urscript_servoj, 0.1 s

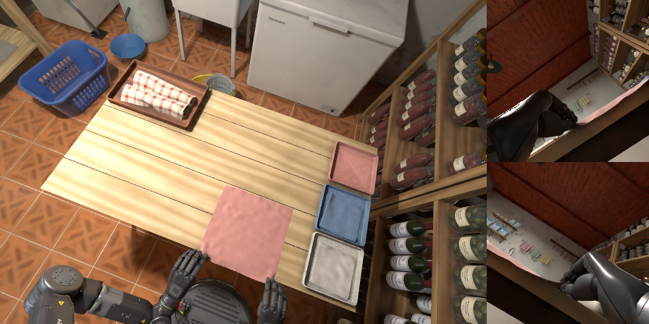R joints 30 41 -100 112 -87 -89 112, 362 -102 15, 94 13 -31, 31 4 95, 0, tips 15 41 126, 22 52 126, 4 49 126, -12 47 121, -28 49 109. L joints 39 46 -112 113 -84 -94 117, 360 138 14, 94 -14 -31, -31 7 -95, 0, tips 16 -43 126, 26 -49 125, 4 -49 125, -13 -47 122, -28 -50 110. Torso joints 330. Base. Camera 377 81 858, 39 5 -92, 35 -93 9
servoj([0.5207, 0.7105, -1.7448, 1.9518, -1.5163, -1.5584, 1.9581]) # right
rq_move(255) # right
set_thumb([0.015, 0.041, 0.126]) # right
set_index([0.022, 0.052, 0.126]) # right
set_middle([0.004, 0.049, 0.126]) # right
set_ring([-0.012, 0.047, 0.121]) # right
set_little([-0.028, 0.049, 0.109]) # right
servoj([0.6806, 0.7983, -1.9504, 1.9802, -1.4742, -1.6483, 2.0434]) # left
rq_move(255) # left
set_thumb([0.016, -0.043, 0.126]) # left
set_index([0.026, -0.049, 0.125]) # left
set_middle([0.004, -0.049, 0.125]) # left
set_ring([-0.013, -0.047, 0.122]) # left
set_little([-0.028, -0.050, 0.110]) # left
set_torso([0.330])
set_base([0.000, 0.000, 0.0000])

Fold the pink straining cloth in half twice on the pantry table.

servoj([0.5366, 0.7384, -1.7250, 2.0382, -1.4272, -1.5157, 1.9023]) # right
set_thumb([0.017, 0.065, 0.116]) # right
set_index([0.020, 0.040, 0.121]) # right
set_middle([0.004, 0.042, 0.123]) # right
set_ring([-0.012, 0.048, 0.121]) # right
servoj([0.7048, 0.8351, -1.9374, 2.0710, -1.3965, -1.6007, 2.0079]) # left
set_thumb([0.017, -0.067, 0.116]) # left
set_index([0.020, -0.036, 0.120]) # left
set_middle([0.004, -0.042, 0.122]) # left
set_ring([-0.013, -0.048, 0.122]) # left
set_little([-0.028, -0.049, 0.110]) # left
set_base([0.000, 0.000, 0.0002])
